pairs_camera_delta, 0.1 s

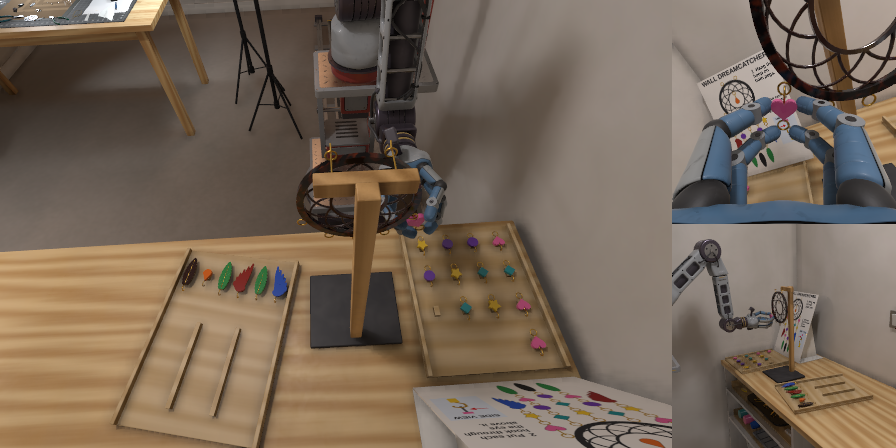R 129 -1 524, 6 83 -56, -92 26 30, 24, tips 19 -20 147, 18 21 147, -18 13 144, -18 -12 144. Base. Camera 1551, -2 -56 -83

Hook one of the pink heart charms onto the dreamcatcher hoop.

position x=+0 y=+3 z=-1 grip=-15 thumb thumb_x=+0 thumb_y=+3 thumb_z=-1 index index_x=+0 index_y=-5 index_z=-1 middle middle_x=+0 middle_y=+2 middle_z=+1 ring ring_x=+0 ring_y=-1 ring_z=+1 | base forward=+0 left=+0 turn_left=+0.0
